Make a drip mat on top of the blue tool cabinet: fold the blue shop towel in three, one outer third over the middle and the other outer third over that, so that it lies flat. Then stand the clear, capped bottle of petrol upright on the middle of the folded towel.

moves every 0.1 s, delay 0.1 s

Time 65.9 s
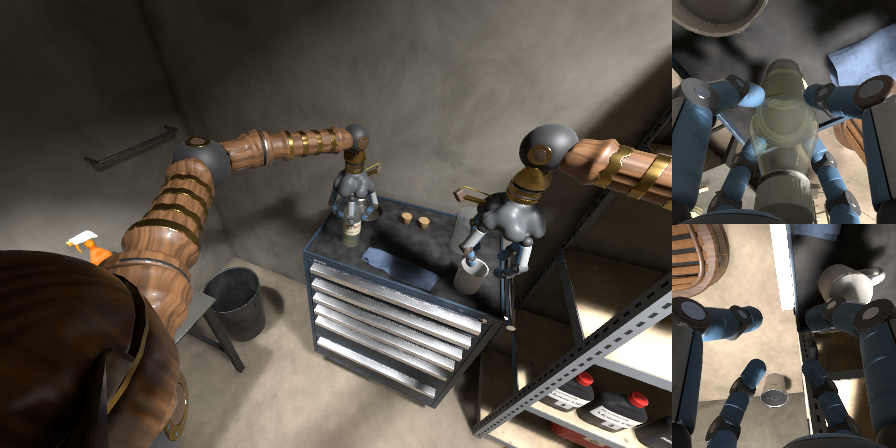C541 R595623360500600500597500523064t500458679i542500679m500542679r458500679e655552274 L517651436500600500599500486060t500539680i539500680m500460680r460500680e433568373

Lt500488493i478500489m499521489r521500489
Lt500486494i477499490r522499490
Lt500487495i479498491
Lm500520492
hold
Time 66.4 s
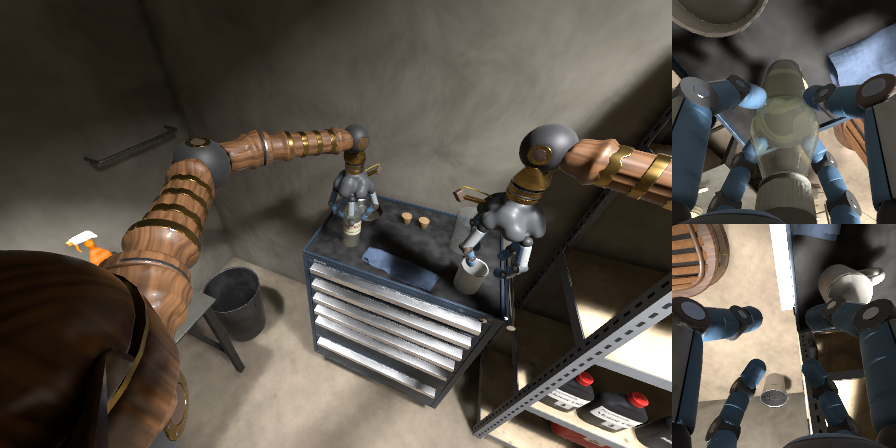C541 R595623360500600500597500523064t500458679i542500679m500542679r458500679e655552274 L517651436500600500599500486058t500539678i537501678m500461678r462501678e433568373

hold
hold
hold
L499497499
hold
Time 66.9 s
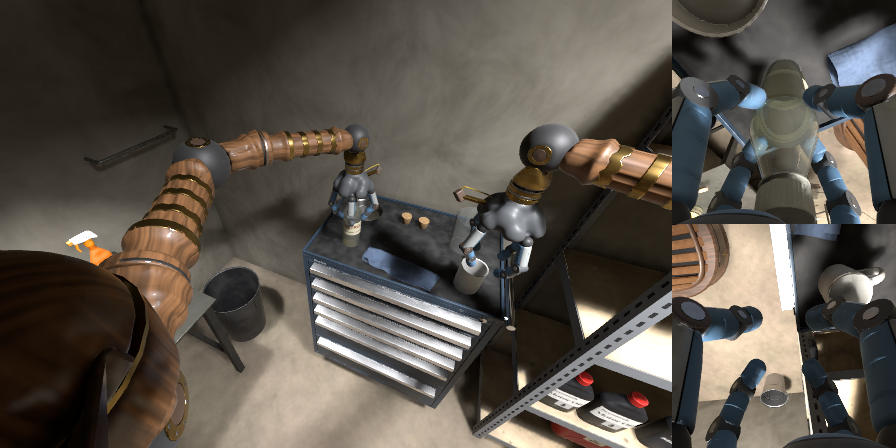C541 R595623360500600500597500523064t500458679i542500679m500542679r458500679e655552274 L517651436500600500599500486058t500538678i537500678m500461678r462501678e433568373

hold
L500497498
hold
L500496498
Re498502504 L502488496e507493501
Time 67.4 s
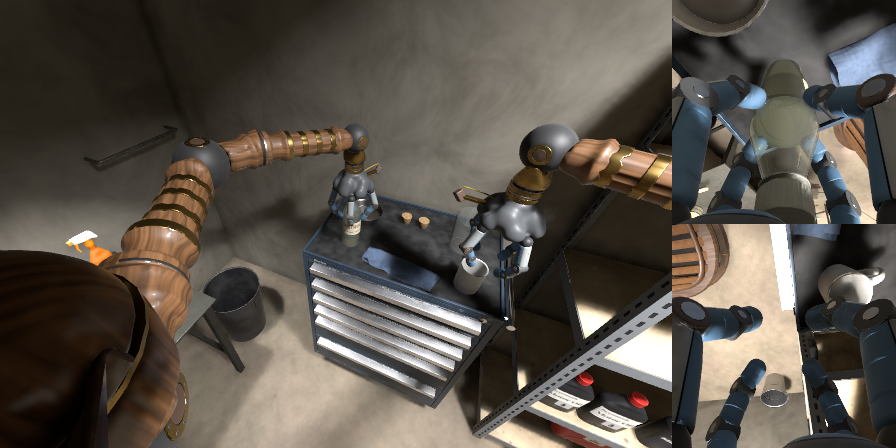C541 R595623360500600500597500523064t500458679i542500679m500542679r458500679e655552274 L517651436500600500599500486058t500538678i538500678m500461678r462501678e433568373

L506479493e508487501
L517473485
L526473477
L532477471
L535483470e524494503
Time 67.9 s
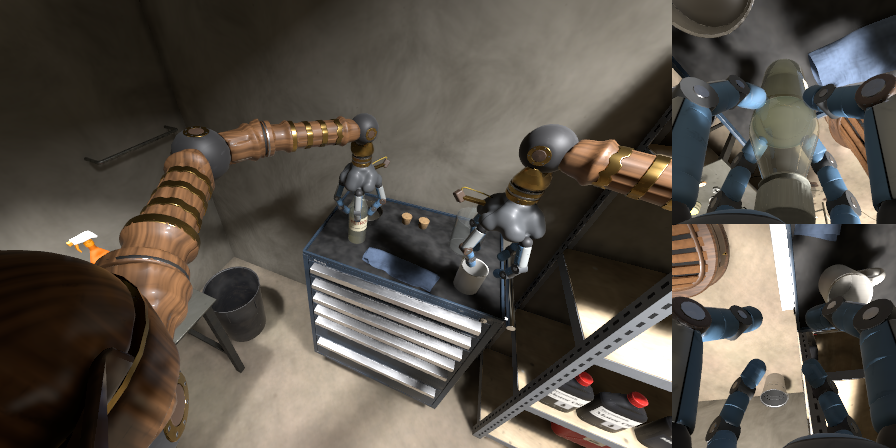C541 R595623360500600500597500523064t500458679i542500679m500542679r458500679e656552274 L523641430500600500599500486058t500538678i538500678m500461678r462501678e435562373

L536489469e527494503
L536493469e526496502
L536496468e527501502
L535498469e529503502
L532501471e527503501
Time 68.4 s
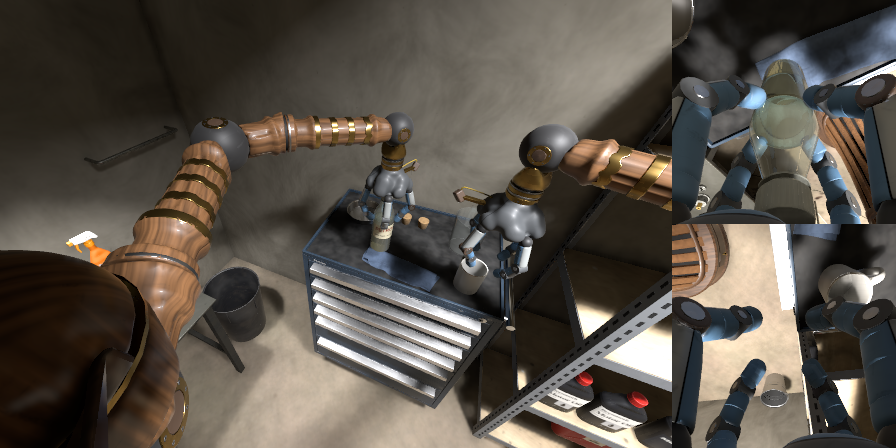C541 R595623360500600500597500523064t500458679i542500679m500542679r458500679e655552274 L543637414500600500599500486058t500538678i538500678m500461678r462501678e446558374

L528504474e526505501
L520507481e519506500
L512507488
L505504494
hold
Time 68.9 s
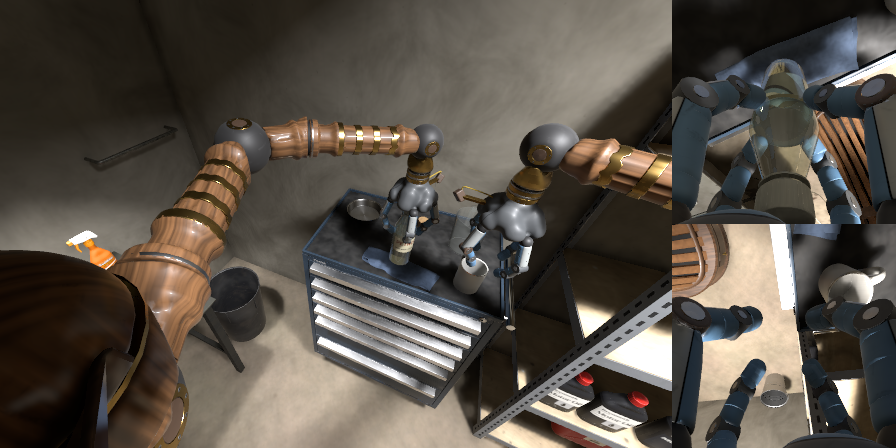C541 R595623360500600500597500523064t500458679i542500679m500542679r458500679e655552274 L556639403500600500599500486058t500538678i538500678m500461678r462501678e455559375

hold
hold
hold
hold
L499499499
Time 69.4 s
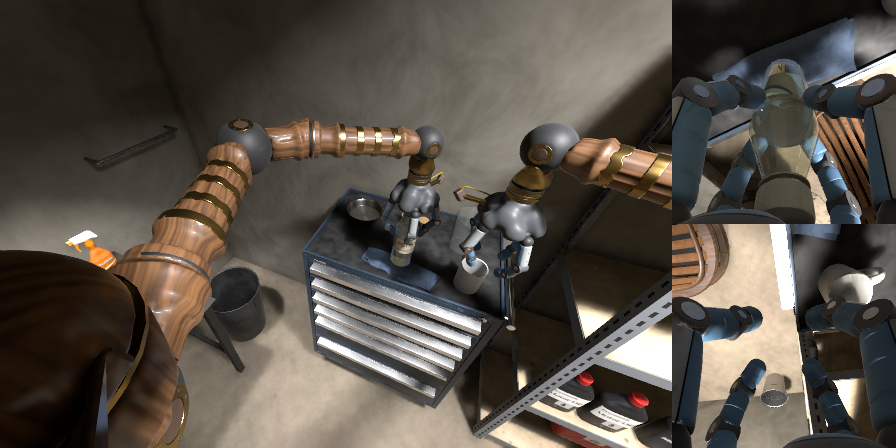C541 R595623360500600500597500523064t500458679i542500679m500542679r458500679e655552274 L557640402500600500599500486058t500538678i538500678m500461678r462501678e456560374

L498500499
hold
hold
hold
L500504499
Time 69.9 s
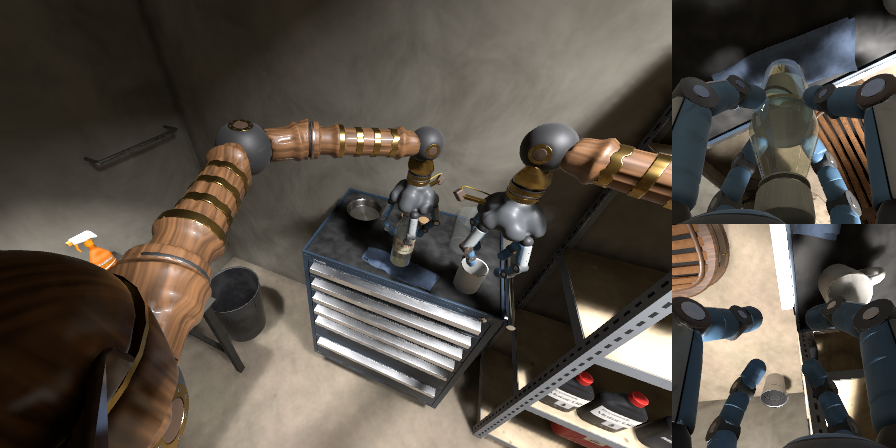C541 R595623360500600500597500523064t500458679i542500679m500542679r458500679e655552274 L557640403500600500599500486058t500538678i538500678m500461678r462501678e456560374

L500511499
L500515499
L499514500
L499511499
L499508498
